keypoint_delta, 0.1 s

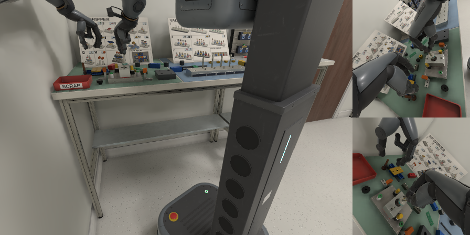R -236 123 839, -5 100 7, -59 -8 80, 0, tips 16 40 123, 24 48 124, 6 57 125, -14 43 56. L -363 98 820, 0 100 0, -53 0 -85, 36, tips 16 -21 124, 26 -73 124, 6 -73 125, -13 -40 67. Base. Camera 1104, 0 48 88, 100 -1 0

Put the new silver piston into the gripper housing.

R496500497499501501499501501t502512496i500496498m500492496r500500500 L500500500503500504498500497t500500500i500500500r500500500 B500500500
